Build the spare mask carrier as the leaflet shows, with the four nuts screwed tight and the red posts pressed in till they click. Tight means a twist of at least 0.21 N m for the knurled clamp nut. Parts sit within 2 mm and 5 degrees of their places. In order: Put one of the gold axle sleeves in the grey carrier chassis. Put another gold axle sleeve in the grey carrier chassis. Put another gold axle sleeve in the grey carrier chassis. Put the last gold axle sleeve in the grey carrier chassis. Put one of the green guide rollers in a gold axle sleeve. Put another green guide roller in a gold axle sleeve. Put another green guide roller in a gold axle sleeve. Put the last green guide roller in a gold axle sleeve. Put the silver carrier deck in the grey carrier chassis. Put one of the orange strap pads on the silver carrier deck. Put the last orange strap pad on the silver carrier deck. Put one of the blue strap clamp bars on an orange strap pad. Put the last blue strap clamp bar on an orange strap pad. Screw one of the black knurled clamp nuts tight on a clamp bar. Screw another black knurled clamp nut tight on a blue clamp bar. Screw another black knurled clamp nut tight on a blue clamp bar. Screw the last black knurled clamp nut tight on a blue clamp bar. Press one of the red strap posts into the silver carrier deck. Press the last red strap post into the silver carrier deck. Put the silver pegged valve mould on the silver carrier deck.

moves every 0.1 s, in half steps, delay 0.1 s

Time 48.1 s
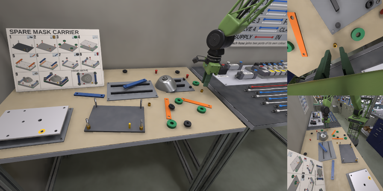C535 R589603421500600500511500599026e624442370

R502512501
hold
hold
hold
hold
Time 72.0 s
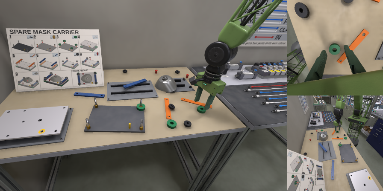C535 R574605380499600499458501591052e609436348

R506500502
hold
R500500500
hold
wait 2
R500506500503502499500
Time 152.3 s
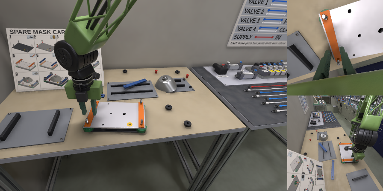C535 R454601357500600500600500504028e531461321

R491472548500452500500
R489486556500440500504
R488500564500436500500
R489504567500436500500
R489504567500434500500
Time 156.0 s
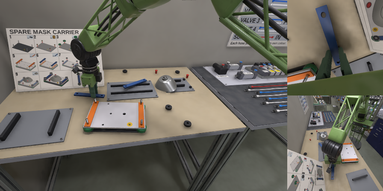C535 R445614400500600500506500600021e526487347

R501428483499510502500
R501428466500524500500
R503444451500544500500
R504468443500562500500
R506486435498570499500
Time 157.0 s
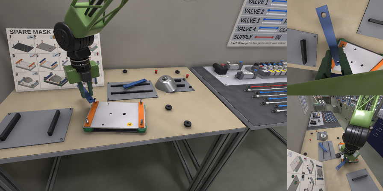C535 R448595371500600500587500550021e531464327

R504494432500566500500
R504494439500560500500
R502492453500546500500
R502498470498530499500
R502498486498514499500
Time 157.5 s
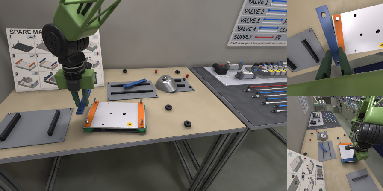C535 R448594356500600500600500503021e532459319

R500498494500504500500
hold
R500500500
hold
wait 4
R506506500
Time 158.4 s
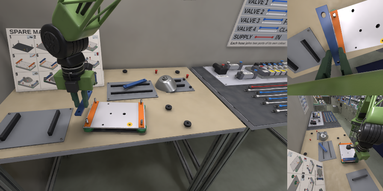C535 R449593356500600500600500502021e532459318

R511512500
R517514501
R520516500
R520516500
R513514499
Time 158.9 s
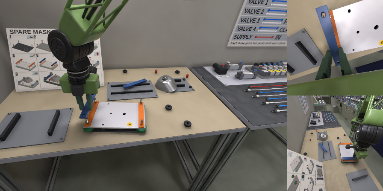C535 R453597356500600500600500502021e532459319

R508512501
R504514502501498498500
R500520500
R498524499500500500500
R500524500
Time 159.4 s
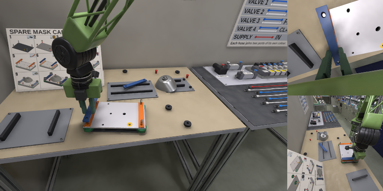C535 R454602356501600500600499502021e531461320

R502518501
R500510500
hold
hold
hold
R500504500
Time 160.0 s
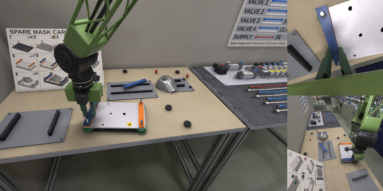C535 R454605356500600500600500502021e530462321

R500510500
hold
R500502500500500500515
R500502500500500500509
hold
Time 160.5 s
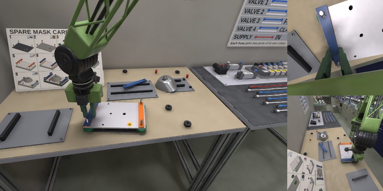C535 R454606356500600500600500502030e529463321

hold
hold
hold
R501476503
R505454509500502500500
R517446527500510500500
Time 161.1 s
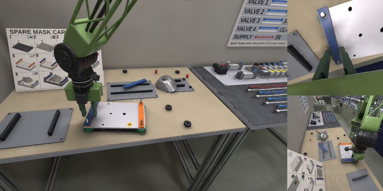C535 R454603356500600500600500502030e530462321

R527456548500520500500
R538476570500528500500
R546496582500534500500
R549514590500536500500
R553514591500536500500
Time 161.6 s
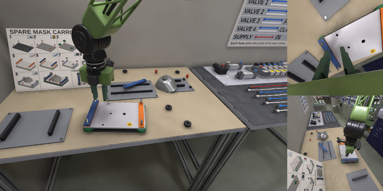C535 R463596373500600500598500478030e538457328

R553512591500536500500
R550512593500536500500
R551510591500536500500
R551510591501536498500
R550512593503536499500
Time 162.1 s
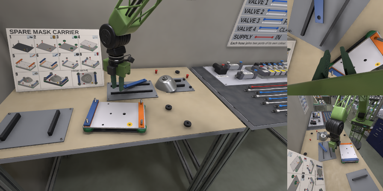C535 R477599398500600499585500447030e546460344

R548514592502536501500
R547512585500532500500
R543508574500528500500
R531506554502522501500
R521504537502516501500
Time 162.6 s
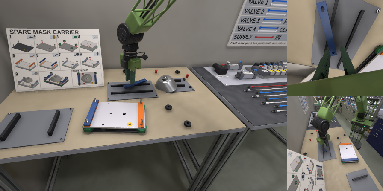C535 R490602422500600500564500423030e554465360

R508504516
R502502505
hold
hold
hold
R498506499500500500505
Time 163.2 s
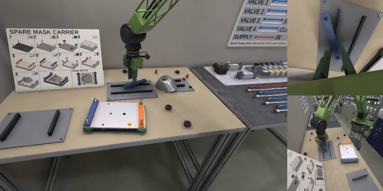C535 R491603424500600500561500421030e555466361

R498514499499500497500
R496520500
R496522500500500500497
R498524499
R501524498
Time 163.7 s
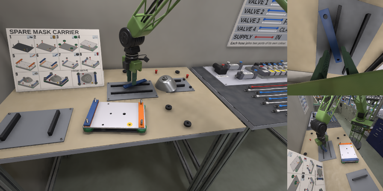C535 R490607424500600500561500421032e553468362

R500516500
hold
R500500500
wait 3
R500500500500500500468
hold
hold
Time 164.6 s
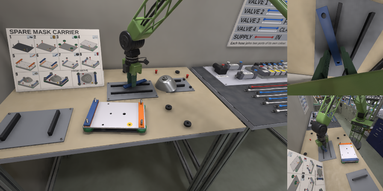C535 R490610424500600500561500421030e552470363

hold
hold
hold
hold
hold
R500482494500498500500
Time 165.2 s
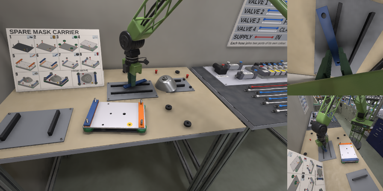C535 R490610424500600500561500421021e552470363

R501466481500494500500
R505464457500484500500
R506476435500472500500
R507482421501466498500
R510482415501466498500
